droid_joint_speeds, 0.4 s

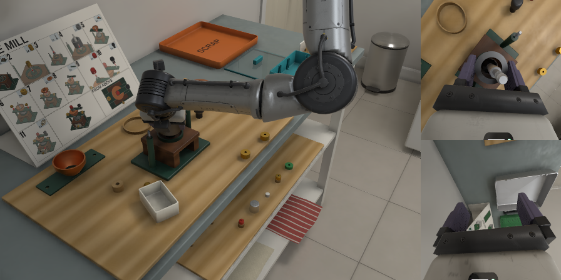R joints 49 24 -36 87 46 -115 35, 583 -213 1225, 0 0 -100, 0 100 0, 94. L joints 27 25 -83 102 67 -74 97, 190 8 968, -54 -28 -79, -46 89 -1, 55. Torso joints 633. Base. Camera 829 525 1526, -68 -42 -60, -53 85 0

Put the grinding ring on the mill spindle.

[0.00, 0.00, 0.00, 0.00, 0.00, 0.00, 0.00, 0.00, -0.03, -0.02, -0.01, -0.10, -0.01, 0.05, -0.08, 0.52, 0.000, 0.000, 0.000, 0.000]
